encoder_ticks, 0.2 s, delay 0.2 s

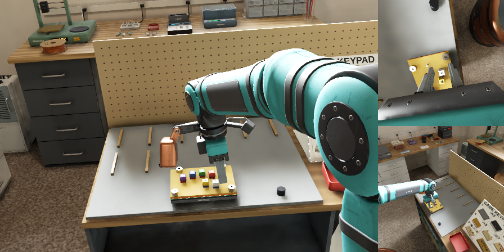R joints 6 8 107 -8 68 -71, 691 -96 815, -5 -12 -99, -92 39 0, 34. Base. Camera -30 287 1412, 81 -34 -49, -42 -91 -6
2119,2135,3261,1962,2820,1245,34,0,0,2048

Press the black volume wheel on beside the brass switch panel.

2214,2105,3300,2017,2787,1129,34,0,0,2048
